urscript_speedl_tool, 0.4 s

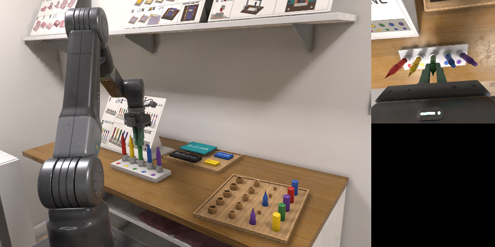R -207 402 1181, 0 100 0, 78 0 -62, 14. Base. Camera 529, -1 27 96, 100 4 0

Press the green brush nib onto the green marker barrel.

speedl(in_tool([0.001, 0.000, 0.009, 0.00, 0.00, 0.00]), a=5)
rq_move(254)
set_base([0.000, 0.000, 0.000])
